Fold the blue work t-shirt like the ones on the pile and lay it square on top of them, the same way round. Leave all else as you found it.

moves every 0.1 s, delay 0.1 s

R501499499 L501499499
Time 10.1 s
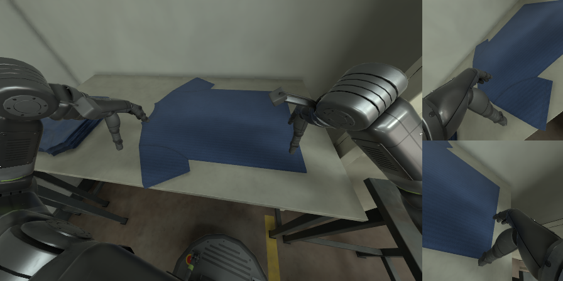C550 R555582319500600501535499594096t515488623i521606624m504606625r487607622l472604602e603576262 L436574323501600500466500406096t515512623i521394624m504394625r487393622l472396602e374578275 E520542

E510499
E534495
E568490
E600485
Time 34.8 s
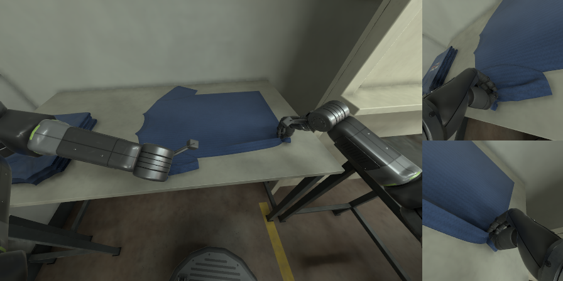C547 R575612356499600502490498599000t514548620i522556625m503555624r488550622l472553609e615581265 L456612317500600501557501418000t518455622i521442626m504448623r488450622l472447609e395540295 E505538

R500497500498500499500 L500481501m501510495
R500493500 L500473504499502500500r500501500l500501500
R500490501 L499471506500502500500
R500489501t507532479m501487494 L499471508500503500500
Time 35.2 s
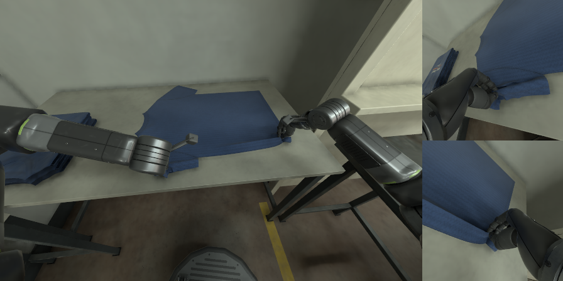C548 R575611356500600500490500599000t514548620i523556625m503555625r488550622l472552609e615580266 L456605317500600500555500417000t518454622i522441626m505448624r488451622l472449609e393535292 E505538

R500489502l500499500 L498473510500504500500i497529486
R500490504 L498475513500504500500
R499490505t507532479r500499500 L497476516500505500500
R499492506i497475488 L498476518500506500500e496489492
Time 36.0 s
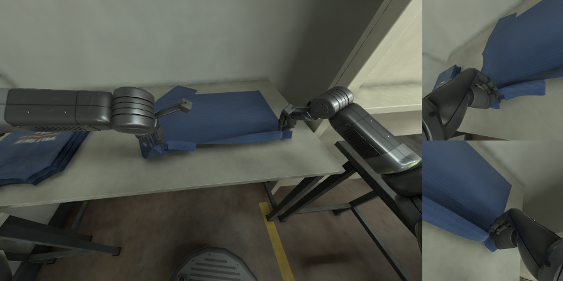C547 R575605360500600500490500599000t513549620i521556626m501555625r488549622l472552609e613577269 L454587329500600500544500410000t519454622i523441626m506448624r488451622l472449609e389529286 E505538

R499493508 L497484526500509500500
R499495509t508533478 L497486527500509499500
R498496509 L497487527501510499500
R498496509 L497490529501510500500
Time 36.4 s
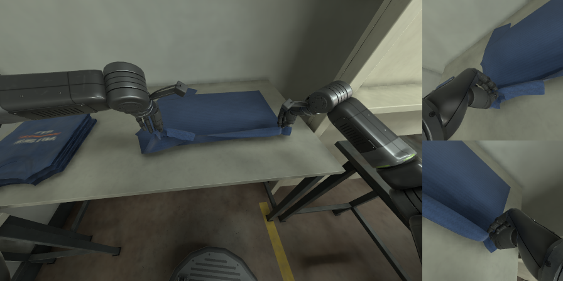C548 R574602363500600500490500599000t513549621i522556626m502554625r488549622l472552609e611576272 L453581339500600499533499406000t519454622i523441626m506448624r488451622l472449609e388529285 E505538

R498496510 L497492530501510500500e502500502
R499497510 L497495530500510500500e503500503
R500498509 L497496530500510500500
R500498508 L496498530501511500500
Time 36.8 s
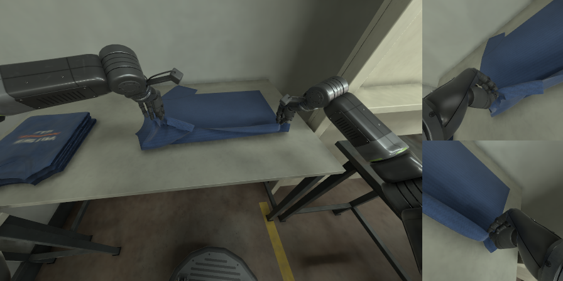C548 R574601367500600500490501599000t513549621i522556626m502555625r488549622l472552609e608575275 L452577351500600499520499402000t519454622i523441626m506448624r488451622l472449609e389529285 E505538

R499499508 L496500529501511499500
R499500508 L496503529501510499500
R499500508 L497504528501509500500
R500500505 L499503518501506500500
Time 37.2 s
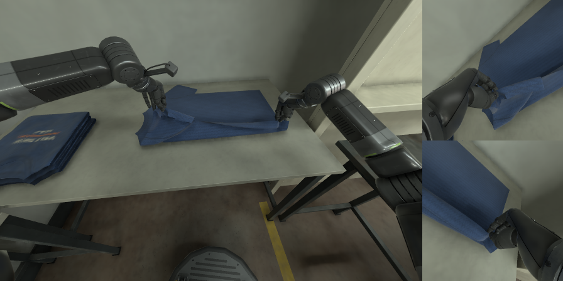C548 R573601370500600500490500599000t513549621i522556626m502555625r488549622l472552609e606574278 L451577363500600499505499400000t519454622i523441627m506449624r488451622l472449609e390531288 E505538

Lt503465477
hold
hold
R500499499
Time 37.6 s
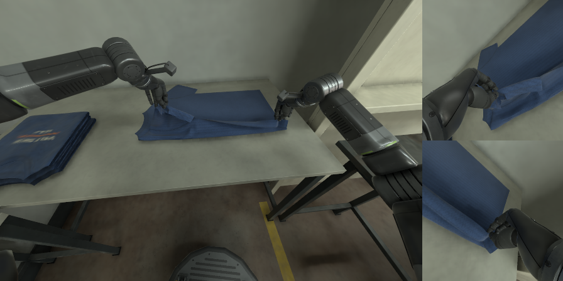C548 R573601372500600500490500599000t513549621i522556626m502555625r488549622l472552609e605574278 L451578368500600500500500400000t519454622i523441627m506449624r488451622l472449609e391532289 E505538

hold
hold
R500500499
hold
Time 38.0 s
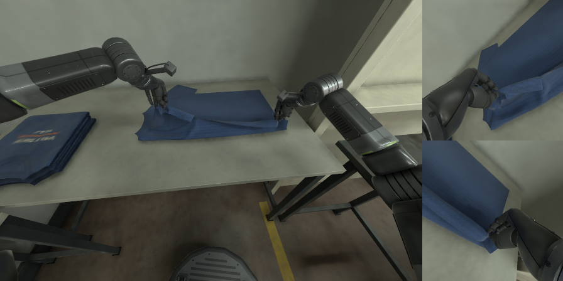C548 R573601372500600500490500599000t513549621i522556626m502555625r488549622l472552609e605574279 L451578368500600500500500400000t519454622i523441627m506448624r488451622l472449609e391532289 E505538

hold
hold
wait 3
R500497503501500501500 L499501509500504500500
R499496506 L498504519500508500500e507504507
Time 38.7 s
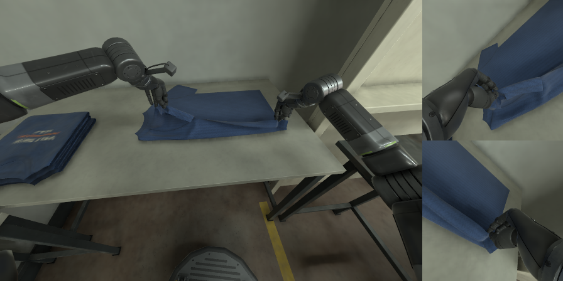C548 R573601372500600500490500599000t513549621i522556626m502555625r488549622l472552609e605574279 L451578368500600500500500400000t519454622i523441627m506448624r488451622l472449609e391532289 E505538

R498498508501500501500 L497507526500510500500e510504509
R498501508 L497510526501510499500
R499503508 L498512525501509499500
R499504507 L497515523501508500500
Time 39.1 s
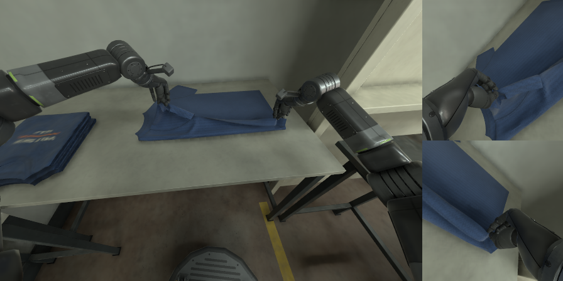C548 R573602376499600501490499599000t513549621i522556626m502555625r488549622l472552609e602574281 L450583379501600500486500401000t519453622i523441627m506449624r488451622l472449609e395536293 E505538

R499504506 L497516521501508500500
R499505506 L498517519501507500500
R500505505 L498519517500506500500
R499505504 L498520516500506500500
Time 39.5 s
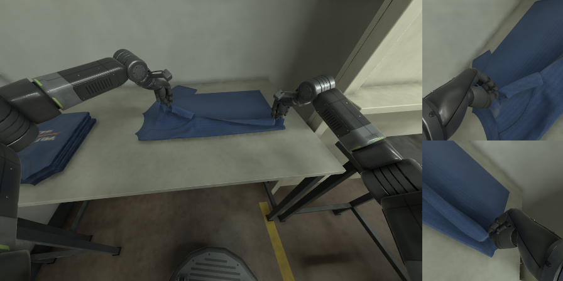C548 R572604378499600501490499599000t513549621i522556626m502555625r488549622l472552609e600574282 L449589386501600500477500403000t519453622i523441627m506449624r488451622l472449609e398539296 E505538

R500505503 L498521514500505500500
R500505503 L500521511501504500500
R500505503 L500522508501503500500
R500506502 L500522507501503500500
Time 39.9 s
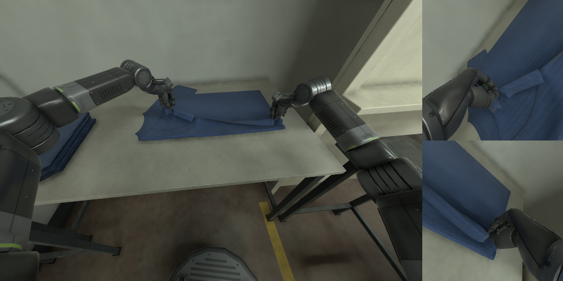C548 R572606380499600501490499599000t513549621i522556626m502555625r488549622l472552609e599575283 L448598392500600500471500404000t519453622i523441627m506449624r488451622l472449609e403545299 E505538

R500506501 L499523505e508513506
R500505500 L500523503500501500500e507510504
L500515501
R500501499
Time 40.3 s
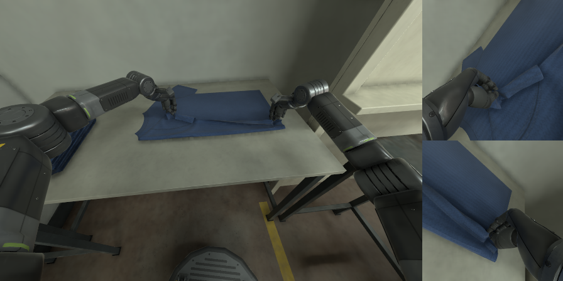C548 R572609381499600501490499599000t513549621i522556626m502555625r488549622l472552609e598576283 L448607394501600500468500405000t519453622i523441627m506449624r488451622l472449609e405550301 E505538

R500499499
hold
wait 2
R500499501t508532478i497475487 L501499501
R500499503t506523487i498480491m503491496r500502500l500501500 L502500503t500475486i497523490m499506497r500498500l500498500
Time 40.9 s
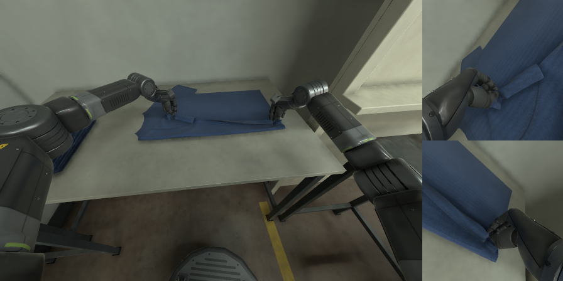C548 R572609381499600501490499599000t514549621i522556626m502555625r488549622l472552609e598576283 L448608394501600500468500405000t519453622i523441627m506449624r488451622l472449609e406550301 E505538

R499500505t503500499i499496497m502501499r500509500l500508500 L503500504t497497498i498508496m499495500r500491500l500492500
R499500505t502490503i499500499m502502500r500508500l501506500 L502500505t496508502i498503498m499495501r500492500l500493500
R499500505t503481504i501507500m501508500r500511500l500509500 L502500505t495517503i498497499m499488502r500492499l500489500
R499499505t503484504i500502500m501503500r500503500l500504500 L502500504t496514503i499500499m499493501r500496500l500496500
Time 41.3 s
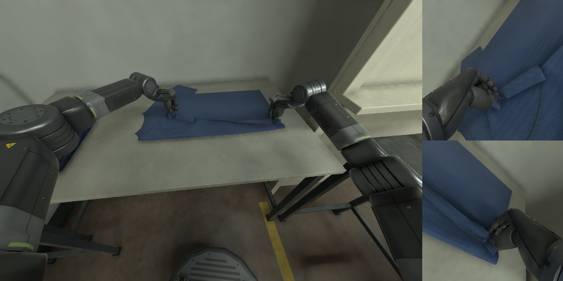C548 R572609383499600501490499599000t514543622i521557625m504557625r488557622l472558609e596575284 L449608396501600500468500405000t517458623i521442625m504444624r488443622l472442609e408551302 E505538

R499499505t501485502i500507500m500507500r500507500l500508500 L502500504t498514501i500494500m500492500r500492500l500492500
R499499506t500489500i500510500m500509500r500510500l499511500 L503500505t500511500i500490500m500491500r500489500l500490500
R499499508t499489500i500513500m500513500r500514500l499514500 L504500508t500511500i500486500m500488500r500486500l500487500
R498499511m500509500l501510500 L504499511l501490500
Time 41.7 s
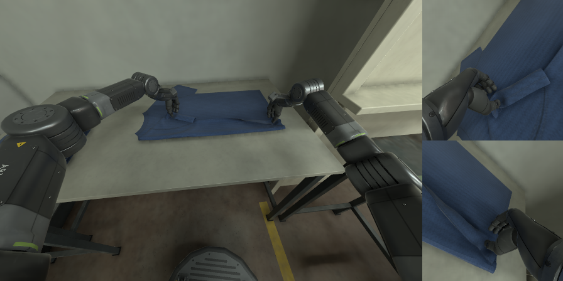C548 R571610386499600501490499599027t516525625i521567625m504567625r488567622l472569609e594574286 L450609399501600500468500405027t515475624i521433625m504432625r488433621l472431609e411552304 E505538

R498499513 L505498512t500504500
R499499514l501502500 L505499512
R499498514 L505499513
R499496512 L504497512
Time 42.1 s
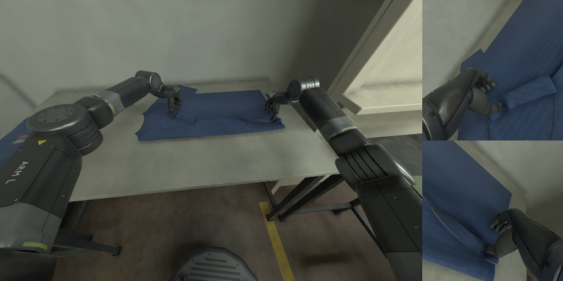C548 R571610392499600500490499599040t515519625i521574625m504574625r488575622l473577609e586570291 L452609405501600500468500405040t515480624i521425625m504426625r488425621l473423609e422554307 E505538

R499487507 L503487507
R500476501 L501476501
R500469498 L500468498
R501468497 L500466496
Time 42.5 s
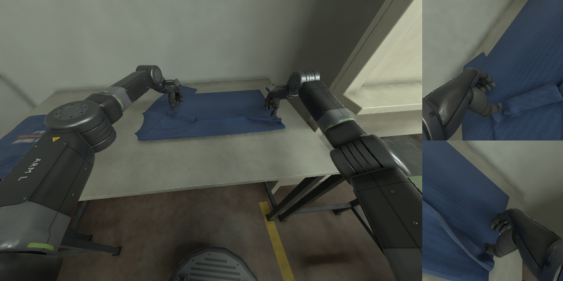C548 R571602394499600501490499599040t515519625i521574625m504574625r488575622l473577609e584566293 L453602407500600500468500405040t515480624i521425625m504426625r488425621l473423609e426551308 E505538

R501469499 L500468497
R501470500 L500470498
R500479500 L500480499
L500490498
